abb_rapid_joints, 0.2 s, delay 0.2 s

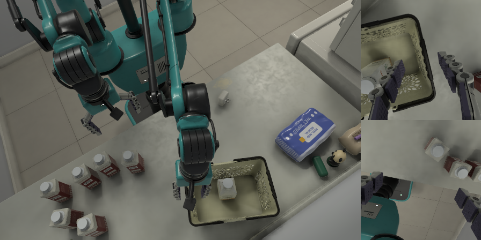R joints 9 0 114 0 90 -9, 426 -239 269, 0 0 -100, 0 -100 0, 116. L joints -24 55 105 8 80 -2, 699 -165 176, 9 -20 -98, -44 -89 14, 60. Torso joints 160. Camera 839 -187 884, -45 15 -88, 51 85 -12
T_ROB_R: MoveAbsJ [8.7,-0.1,114.2,0.0,89.9,-8.6], vmax, fine, tool0;
T_ROB_R: g_MoveTo 116.0;
T_ROB_L: MoveAbsJ [-24.4,54.8,104.7,8.3,80.2,-2.2], vmax, fine, tool0;
T_ROB_L: g_MoveTo 59.9;
Set_torso [160.0];

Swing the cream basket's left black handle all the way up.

T_ROB_L: MoveAbsJ [-23.7,57.0,111.6,8.1,80.1,-1.2], vmax, fine, tool0;
